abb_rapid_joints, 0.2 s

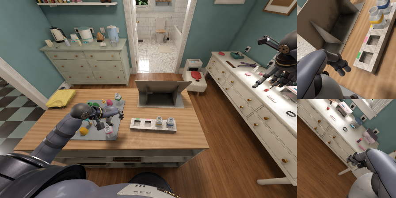R joints 102 56 -90 83 58 -100 85, 604 -453 405, 0 0 -100, 43 -90 0, 96, tips 15 -12 123, 21 106 124, 4 106 125, -13 107 122, -28 104 102. L joints -13 44 7 134 51 -75 -4, 387 269 172, 1 -1 -100, -86 51 -1, 46, tips 14 -16 124, 24 -77 125, 6 -77 125, -10 -40 65, -21 -39 59. Torso joints 846. Base. Camera 128 16 706, 66 14 -74, 20 -98 0
T_ROB_R: MoveAbsJ [102.4,55.7,-90.0,82.7,57.9,-100.3,84.9], vmax, fine, tool0;
T_ROB_R: g_MoveTo 96.0;
T_ROB_R: Set_thumb [15.0,-12.0,123.1];
T_ROB_R: Set_index [21.1,105.7,124.2];
T_ROB_R: Set_middle [4.0,106.2,125.3];
T_ROB_R: Set_ring [-12.5,106.7,121.6];
T_ROB_R: Set_little [-28.2,104.4,102.2];
T_ROB_L: MoveAbsJ [-12.9,43.5,6.7,133.6,51.4,-75.0,-3.6], vmax, fine, tool0;
T_ROB_L: g_MoveTo 45.8;
T_ROB_L: Set_thumb [14.4,-16.3,124.3];
T_ROB_L: Set_index [23.5,-77.4,125.2];
T_ROB_L: Set_middle [5.9,-76.8,124.8];
T_ROB_L: Set_ring [-9.6,-40.3,65.5];
T_ROB_L: Set_little [-21.3,-38.7,59.4];
Set_torso [845.6];
Set_base [0.0,0.0,0.0];

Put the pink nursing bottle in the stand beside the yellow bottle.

T_ROB_R: MoveAbsJ [102.3,55.7,-90.1,82.7,57.8,-100.3,85.0], vmax, fine, tool0;
T_ROB_R: Set_thumb [14.9,-11.9,123.1];
T_ROB_L: MoveAbsJ [-23.3,43.4,17.2,132.7,54.3,-71.2,-7.9], vmax, fine, tool0;
T_ROB_L: Set_thumb [14.5,-16.3,124.3];
T_ROB_L: Set_index [24.0,-77.8,125.2];
T_ROB_L: Set_middle [5.9,-76.2,124.8];
T_ROB_L: Set_ring [-9.6,-40.4,65.6];
T_ROB_L: Set_little [-20.9,-38.8,58.6];
